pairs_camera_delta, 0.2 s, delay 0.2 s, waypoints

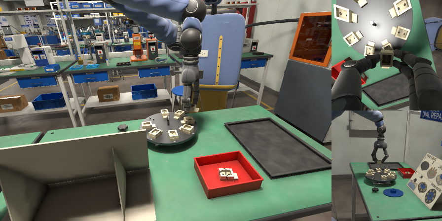R 104 -24 748, 5 89 46, 38 -44 82, 28, tips 0 -26 176, 15 25 177, -15 24 178. Camera 473, -4 -89 -46

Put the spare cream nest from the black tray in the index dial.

position x=-76 y=-9 z=+19 rotation rx=+0.0 ry=+2.5 rz=+1.7 grip=-14 thumb thumb_x=+0 thumb_y=+26 thumb_z=-11 index index_x=+0 index_y=-20 index_z=-7 middle middle_x=+0 middle_y=-22 middle_z=-8
